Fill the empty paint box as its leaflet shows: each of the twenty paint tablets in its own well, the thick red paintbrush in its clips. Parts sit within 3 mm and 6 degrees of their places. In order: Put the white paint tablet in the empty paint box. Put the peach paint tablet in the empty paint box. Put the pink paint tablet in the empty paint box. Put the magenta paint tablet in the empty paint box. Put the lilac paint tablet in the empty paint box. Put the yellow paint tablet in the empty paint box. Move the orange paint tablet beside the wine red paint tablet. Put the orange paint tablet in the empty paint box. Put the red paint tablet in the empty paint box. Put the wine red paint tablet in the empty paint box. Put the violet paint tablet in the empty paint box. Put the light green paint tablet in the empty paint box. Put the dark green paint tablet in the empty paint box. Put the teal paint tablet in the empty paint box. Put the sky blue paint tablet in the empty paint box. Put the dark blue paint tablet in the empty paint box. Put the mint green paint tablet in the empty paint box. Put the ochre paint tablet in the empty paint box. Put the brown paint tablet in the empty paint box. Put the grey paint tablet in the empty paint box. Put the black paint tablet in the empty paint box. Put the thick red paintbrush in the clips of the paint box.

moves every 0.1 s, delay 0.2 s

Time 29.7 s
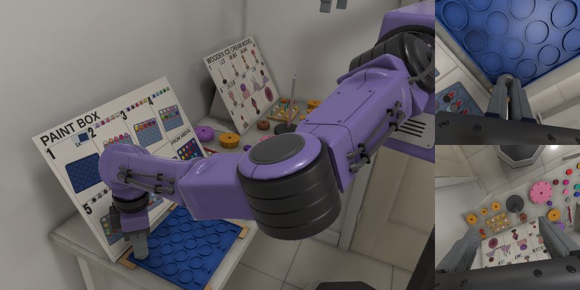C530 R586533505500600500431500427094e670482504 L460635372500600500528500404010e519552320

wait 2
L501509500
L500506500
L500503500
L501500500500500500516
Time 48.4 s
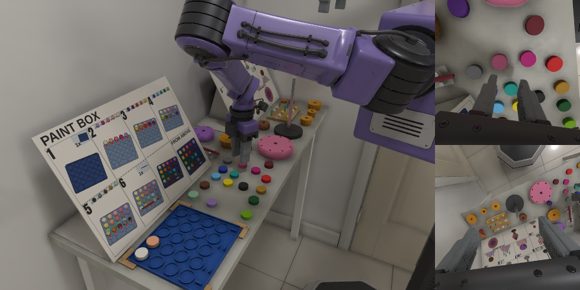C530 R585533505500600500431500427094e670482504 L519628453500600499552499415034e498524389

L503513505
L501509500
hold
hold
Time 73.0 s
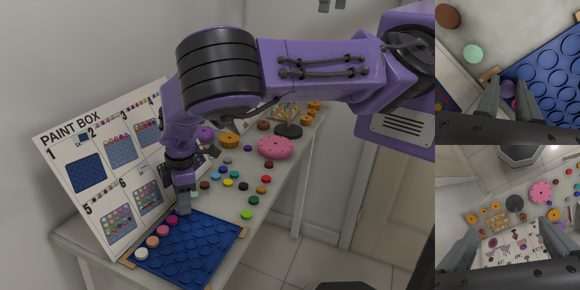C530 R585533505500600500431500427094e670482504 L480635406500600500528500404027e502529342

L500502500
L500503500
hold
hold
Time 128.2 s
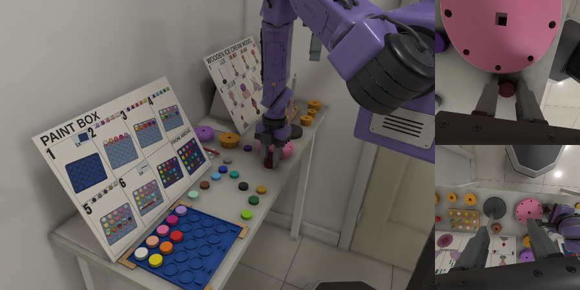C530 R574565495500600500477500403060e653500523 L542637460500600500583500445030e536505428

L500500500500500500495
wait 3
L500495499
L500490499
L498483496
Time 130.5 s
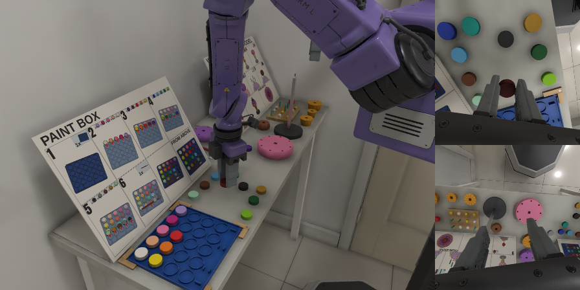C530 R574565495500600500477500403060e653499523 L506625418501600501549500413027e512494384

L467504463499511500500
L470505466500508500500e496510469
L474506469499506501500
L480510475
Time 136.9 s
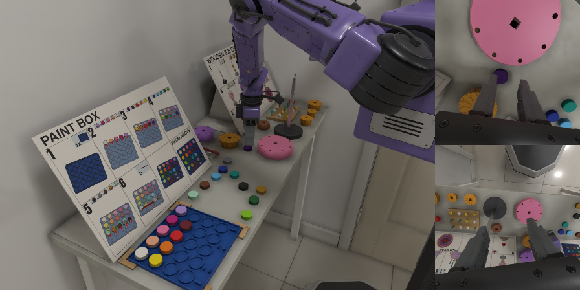C530 R575565495500600500477500403060e653499523 L528630481500600500493500400034e520514422

L501508501
hold
hold
hold
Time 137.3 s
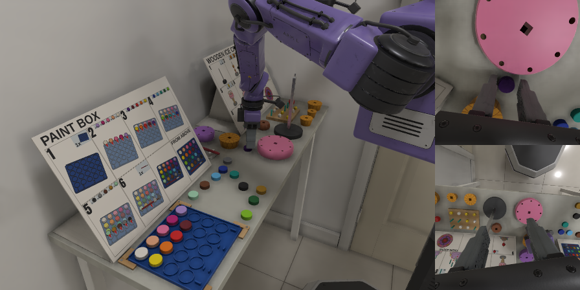C530 R574565494500600500477500403060e653499523 L529634483500600500494500400034e521519425

hold
L500501500
L500503501
L500506501
L500507500
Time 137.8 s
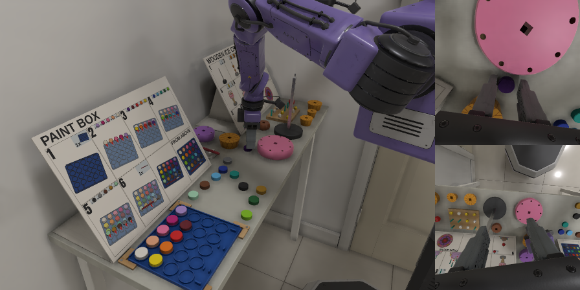C530 R574565495500600500477500403060e653499523 L529634483500600500494500400034e521519425

L500507499
L500506499
hold
L500502500
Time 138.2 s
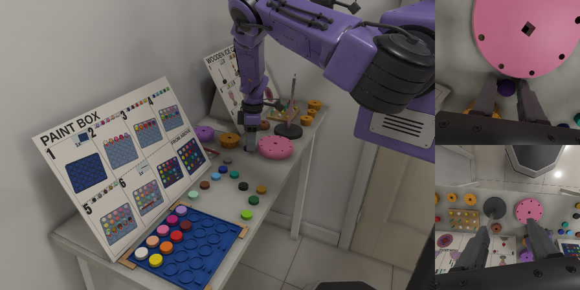C530 R574565495500600500477500403060e653499523 L529637483500600500493500400034e521521426

hold
L501500500500500500495
L500500500
hold
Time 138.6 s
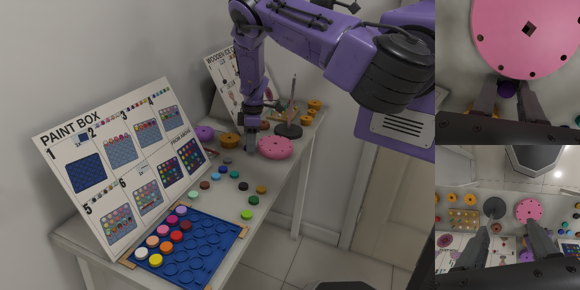C530 R574565495500600500477500403060e653499523 L529637483500600500493500400034e521521426

L500500500500500500495
hold
hold
L500500500500500500495
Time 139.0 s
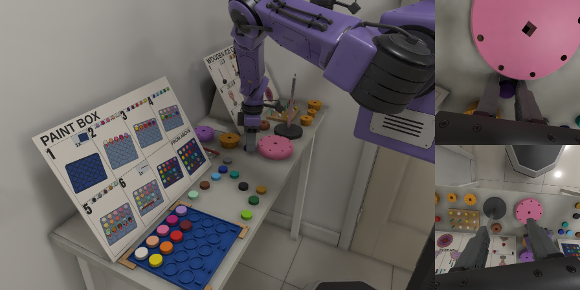C530 R574565495500600500477500403060e653499523 L529637483500600500493500400027e521521426

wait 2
L500495499
L499490499
L497484497
L496481493
L493481485500499500500e496479487
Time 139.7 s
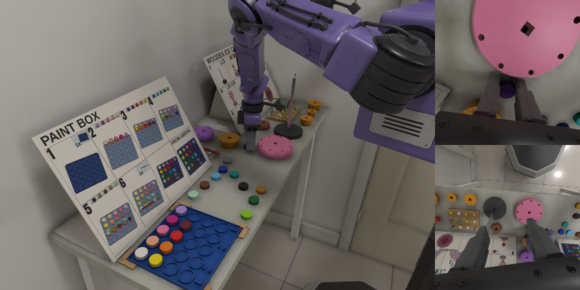C530 R574565495500600500477500403060e653499523 L529635483500600500493500400027e521520425

L489483477500498500500
L485487469500497500500
L482490463499495500500
L480493460499494500500
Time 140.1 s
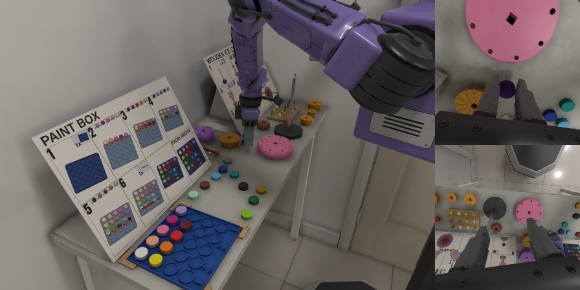C530 R574565495500600500477500403060e653499523 L526629477500600501495501400027e519513421

L478495457499494500500e489483472
L478496455500494500500
L477498453500493500500
L475500452500493500500e489488468
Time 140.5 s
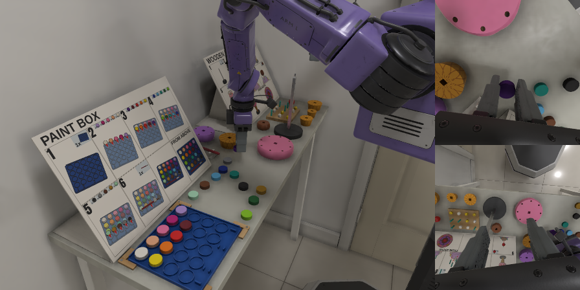C530 R574565494500600500477500403060e653499523 L518626462500600501502501400027e515507411

L473501450499492500500
L474502449499492500500
L476502447499492500500e493492466
L479501448499493500500
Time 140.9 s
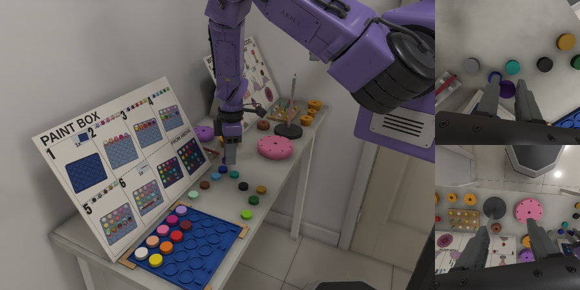C530 R574565494500600500477500403060e653499523 L509626445500600501511501401027e511502399

L480499449499493500500
L480498453500494500500
L479499456500494500500e498495468
L479502458499494500500
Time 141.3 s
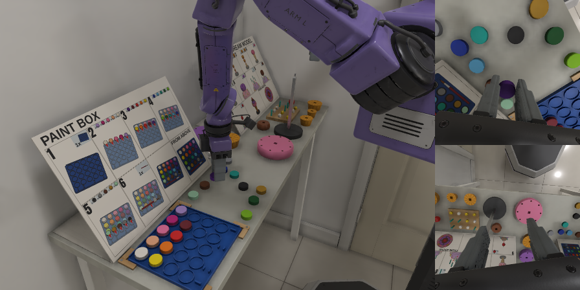C530 R574565495500600500477500403060e653500523 L501626426500600501520501402027e508499385

L479504460499495500500
L482505463499496501500
L485506467
L489510474
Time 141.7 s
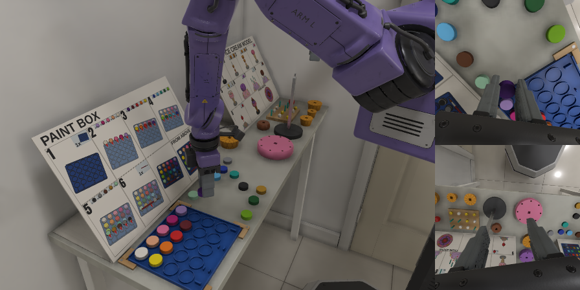C530 R574565495500600500477500403060e653499523 L493627410501600501527501404027e507498373

L492514482
L495515490
L498514496
L499508499500500500500
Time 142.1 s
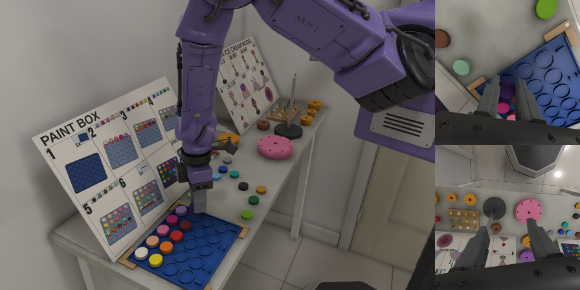C530 R574565494500600500477500403060e653499523 L489632401500600500528500404027e505502367

hold
hold
L501500500
hold
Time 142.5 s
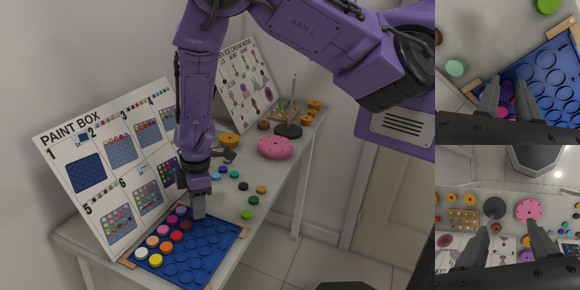C530 R574565495500600500477500403060e653499523 L489634401500600500528500404027e504503368

hold
L499501501
L499501502
L499503502
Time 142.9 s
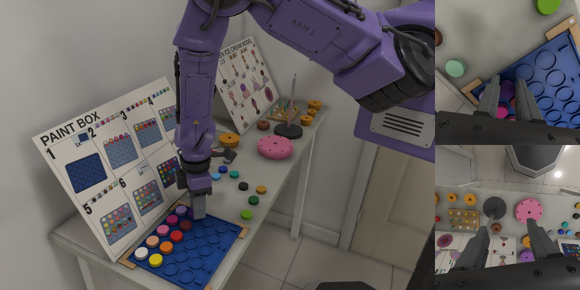C530 R574565495500600500477500403060e653499523 L489634401500600500528500404027e504503368

L499504501
L499505500e499503505
L499505499
L500504499
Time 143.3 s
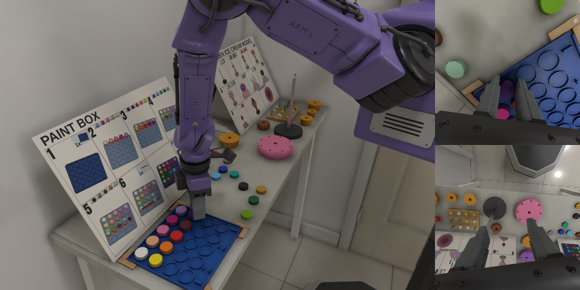C530 R574565494500600500477500403060e653499523 L489635401500600500528500404027e504504369

L501504499
L500504500
L500502500
hold
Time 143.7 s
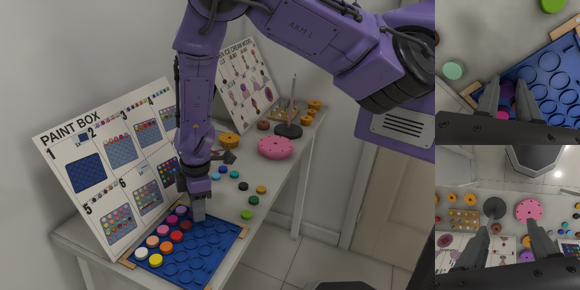C530 R575565494500600500477500403060e653500523 L489637401500600500528500404027e503505370

L500500501
hold
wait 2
L500500500500500500514
L500500500500500500507
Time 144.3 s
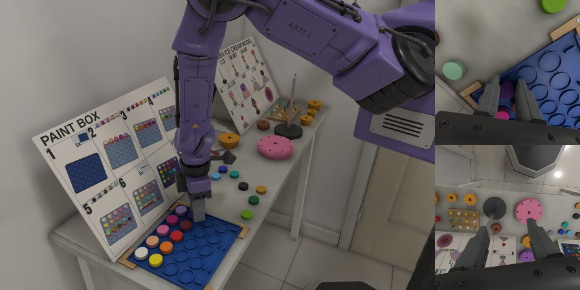C530 R574565494500600500477500403060e653500523 L489636401500600500528500404027e503505370

hold
hold
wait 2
L501493500
L503486500
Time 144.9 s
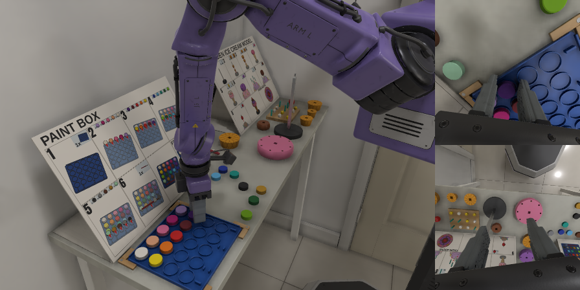C530 R574565494500600500477500403060e653500523 L489637401500600500528500404034e503505370

L513480500
L524480500
L537485501e516476517
L544491503
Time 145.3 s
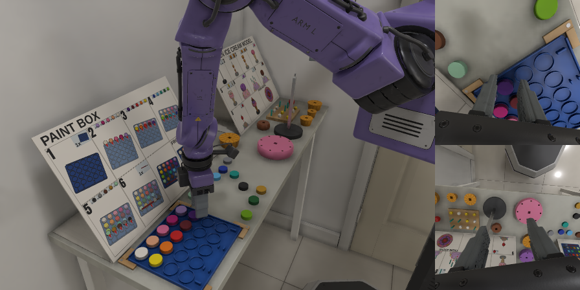C530 R574565494500600500477500403060e653500523 L491632401500600500528500404034e505502369

L546497503e518480547
L543500503500500500500e522484558
L540503501500500499500e517491548
L536505501
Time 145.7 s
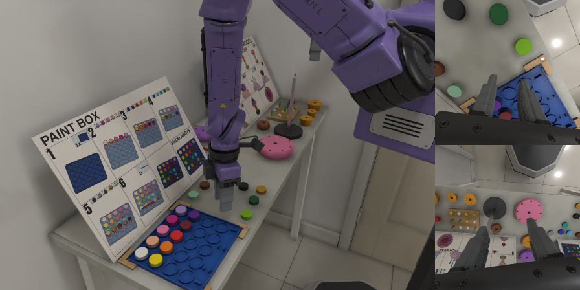C530 R574565494500600500477500403060e653500523 L507628402499600500528500404034e512493378

L532506500
L521510501
L511514501
L504513502
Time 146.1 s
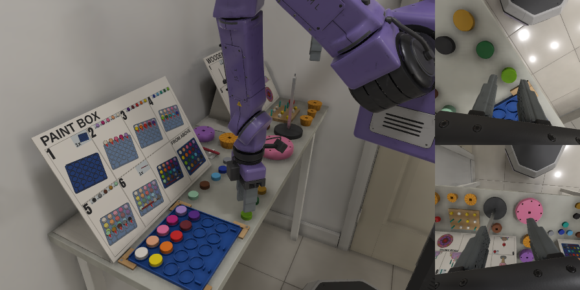C530 R575565495500600500477500403060e653499523 L519630402500600500528500404034e513493386

hold
hold
hold
L500500499
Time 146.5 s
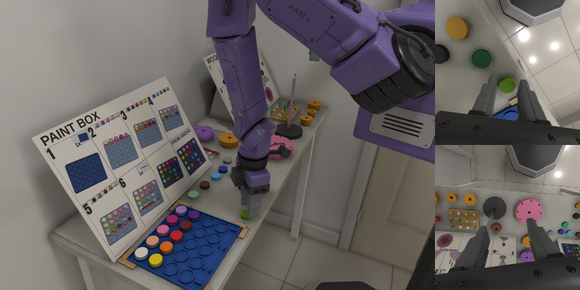C530 R574565495500600500477500403060e653499523 L521634403500600500528500404034e508499382

hold
L500501499
L500503499
L500505499
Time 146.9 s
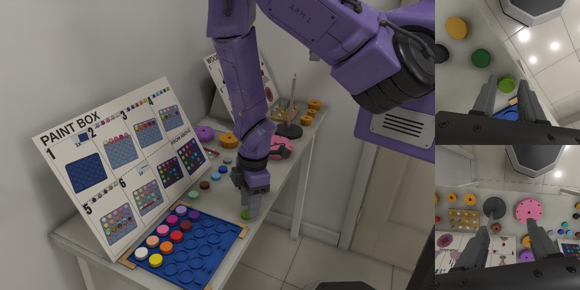C530 R574565494500600500477500403060e653499523 L521634403500600500528500404034e508499382

L499507499
L499507499
L500507499
hold
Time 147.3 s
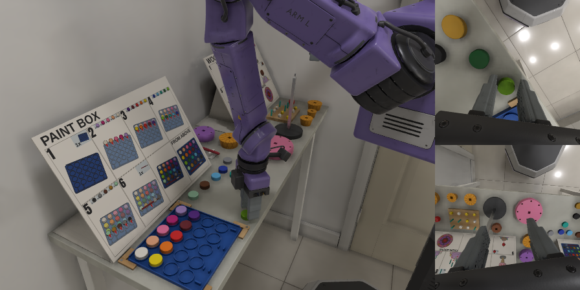C530 R574565494500600500477500403060e653499523 L521636403500600500528500404034e506501382

L500503500
hold
hold
hold
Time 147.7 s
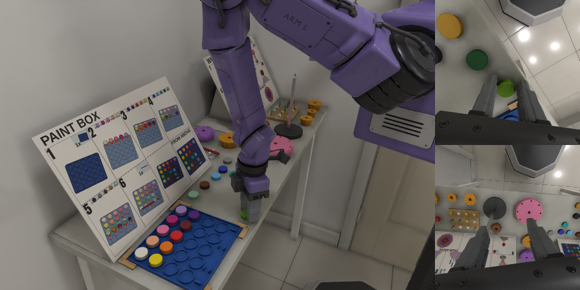C530 R574565494500600500477500403060e653499523 L521637402500600500528500404034e505503381

L500500500500500500495
hold
hold
L500500500500500500495
hold
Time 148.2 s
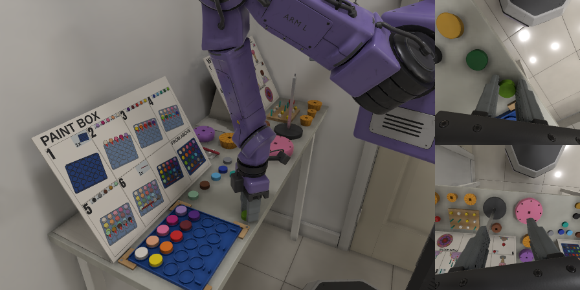C530 R574565495500600500477500403060e653499523 L521638402500600500528500404029e505503381

L500500500500500500495
hold
L500500500500500500495
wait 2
L500494500
L498488499
L493482494
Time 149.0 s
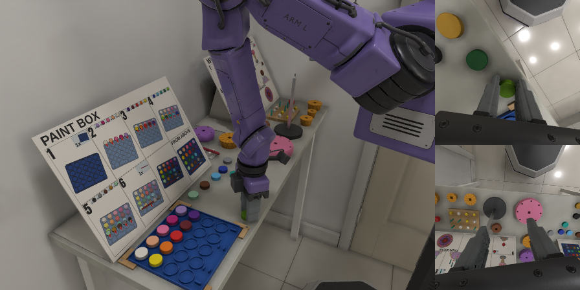C530 R574565494500600500477500403060e653499523 L521637402500600500528500404027e505503381

L487480487
L478483479
L471488473
L465494467
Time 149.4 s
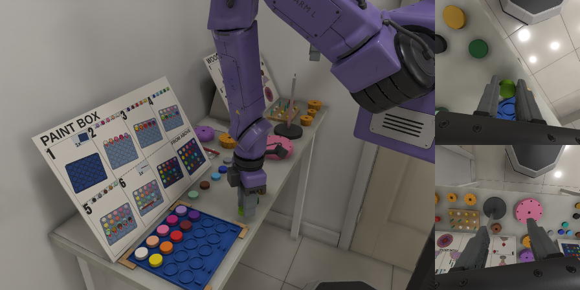C530 R574565495500600500477500403060e653499523 L518631400500600500528500404027e510496382

L461497464
L459498463
L459497463
L460498462
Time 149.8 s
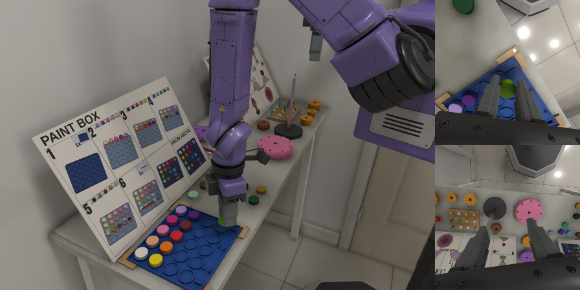C530 R574565495500600500477500403060e653499523 L505629388501600501528500404027e516491390

L461499462
L463501463
L466504467e485517493
L472508472
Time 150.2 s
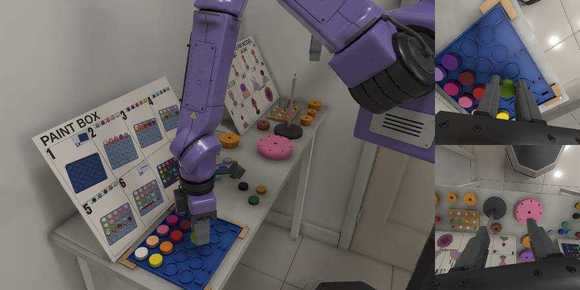C530 R574565494499600500477500403060e653499523 L490628374501600501528500404027e514494394

L478512478
L487514485
L494514492
L498510498
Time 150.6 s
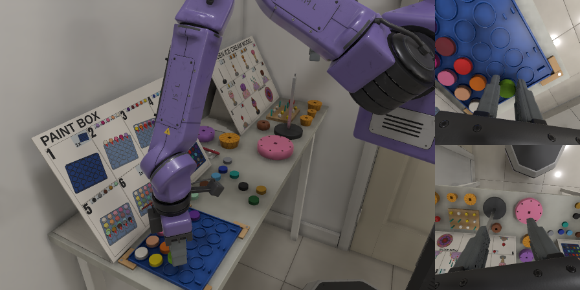C530 R574565495500600500477500403060e653500523 L480631364501600500528500404027e508501390

hold
hold
hold
hold
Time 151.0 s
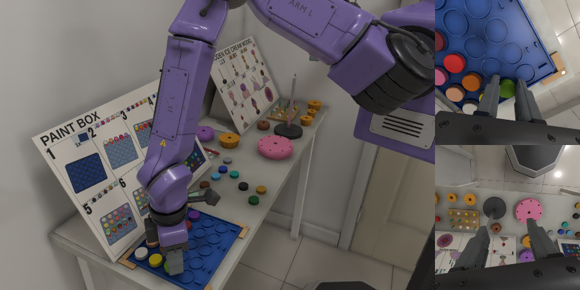C530 R574565494500600500477500403060e653500523 L479635363500600500528500404027e506504388

L500500500
L499501500
L498502500
L498504500
L499504500
L499504500
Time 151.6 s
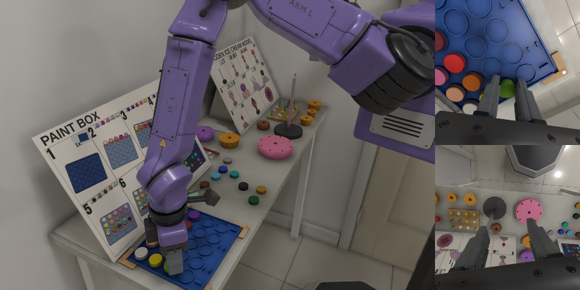C530 R574565494500600500477500403060e653500523 L479635363500600500528500404027e505504388

L499504500
L499504500
hold
hold
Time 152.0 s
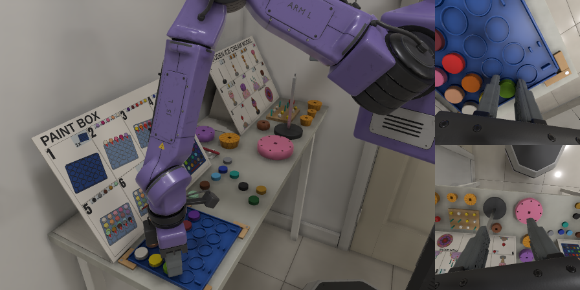C530 R574565495500600500477500403060e653500523 L479637363500600500528500404027e505506388

R499500500 L500501500
hold
L500500500
hold
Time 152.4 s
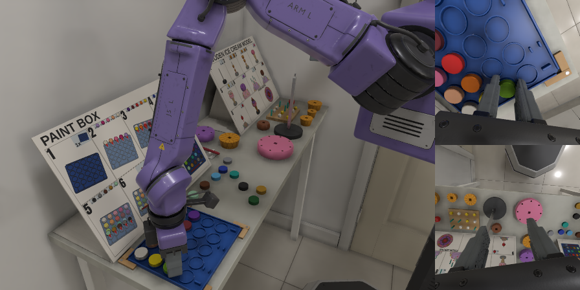C530 R575565495500600500477500403060e653500523 L479637363500600500528500404027e505506387

hold
L500500500500500500515
L500500500500500500508
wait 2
L500500500
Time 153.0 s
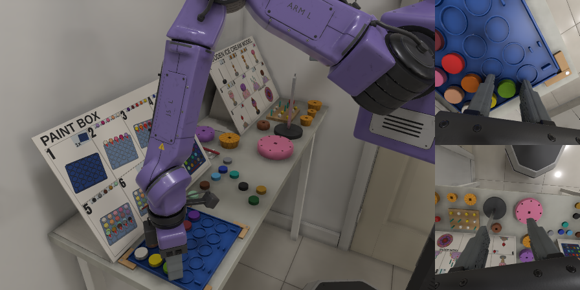C530 R574565495500600500477500403060e653500523 L479637363500600500528500404034e505506387

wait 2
L501495501
L502489502
L506484507e510487511
L511483512
L517484519500498500500
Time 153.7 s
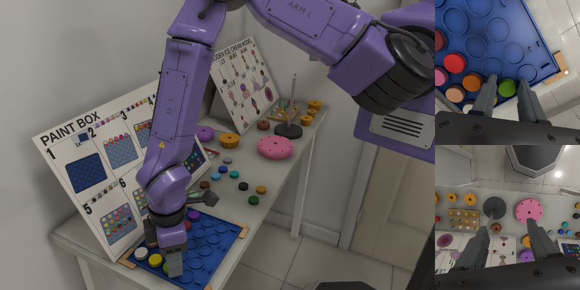C530 R574565494500600500477500403060e653500523 L479635363500600500528500404035e505504388

L523488525500496500500
L528492531500495500500
L531495535500495500500
L535496537500494500500e518487516
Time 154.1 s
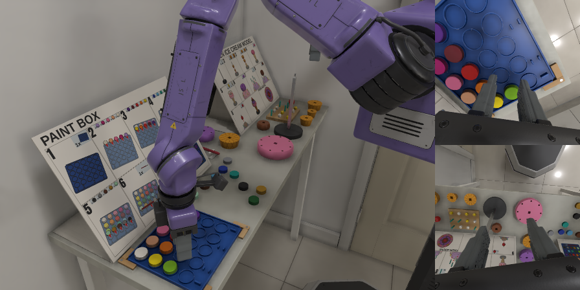C530 R574565495500600500477500403060e653499523 L484629369500600500531500405035e511498393

L537497539500493500500
L539498540500493499500
L539500541501493499500
L537500541501493500500
